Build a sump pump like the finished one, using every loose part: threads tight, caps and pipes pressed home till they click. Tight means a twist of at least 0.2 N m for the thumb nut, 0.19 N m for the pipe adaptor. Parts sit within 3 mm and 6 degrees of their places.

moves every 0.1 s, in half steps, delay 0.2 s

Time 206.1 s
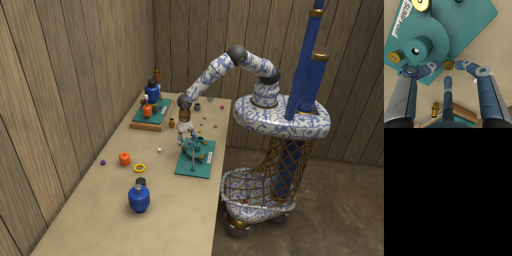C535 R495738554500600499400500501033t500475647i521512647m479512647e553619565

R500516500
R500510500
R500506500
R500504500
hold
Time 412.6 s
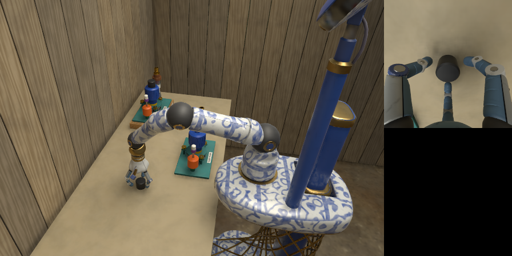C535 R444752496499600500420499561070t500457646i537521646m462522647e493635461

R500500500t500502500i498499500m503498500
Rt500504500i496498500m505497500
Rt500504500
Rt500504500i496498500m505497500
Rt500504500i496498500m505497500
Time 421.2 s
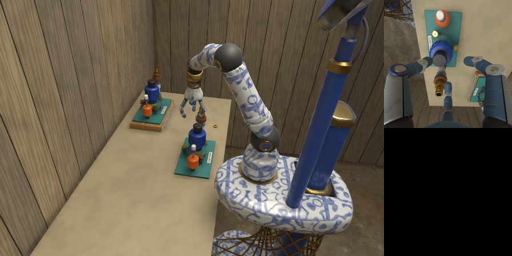C535 R503686549499600501420499561070t500458646i538522646m463522647e532589480

R472482489
R486490492
R492494495
hold
R497500499
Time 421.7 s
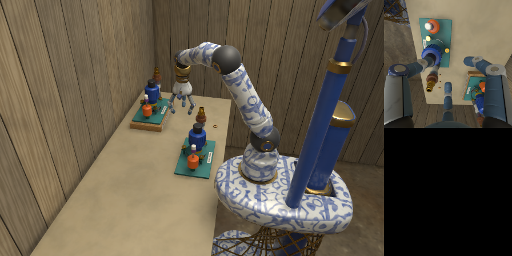C535 R492679544500600500420500561070t500457646i537522646m463522647e530590477

hold
hold
hold
hold
hold
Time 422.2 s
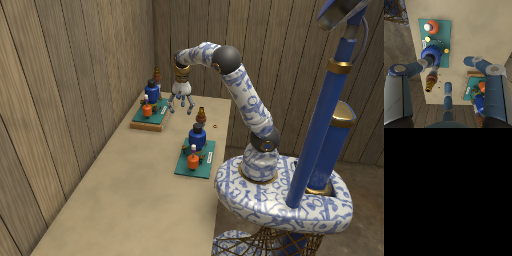C535 R491678544499600500420500561070t500457646i537522646m463522647e530590477

hold
hold
hold
hold
hold
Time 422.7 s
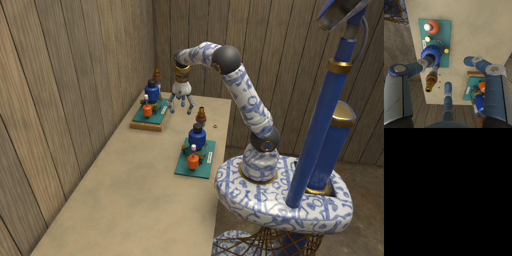C535 R491678544499600500420499561070t500457646i537522646m463522647e530590477

done
